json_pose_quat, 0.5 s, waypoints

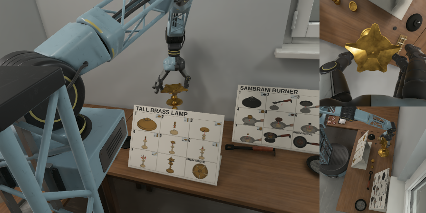R 839 -116 254, -10 3 -99, -26 97 6, 102, tips 0 -62 176, 30 95 176, 0 63 178, -30 106 172. Camera -279 -336 805, 83 23 -50, 22 -97 -7
{"arm": {"position": [0.839, -0.116, 0.254], "rotation": [0.045, 0.130, -0.990, -0.022], "gripper": 0.102, "thumb": [0.000, -0.062, 0.176], "index": [0.030, 0.095, 0.176], "middle": [0.000, 0.063, 0.178], "ring": [-0.030, 0.106, 0.172]}}

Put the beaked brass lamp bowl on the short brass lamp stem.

{"arm": {"position": [0.839, -0.116, 0.251], "rotation": [0.041, 0.130, -0.990, -0.019], "gripper": 0.086, "thumb": [0.000, -0.047, 0.176], "middle": [0.000, 0.038, 0.178], "ring": [-0.030, 0.108, 0.171]}}
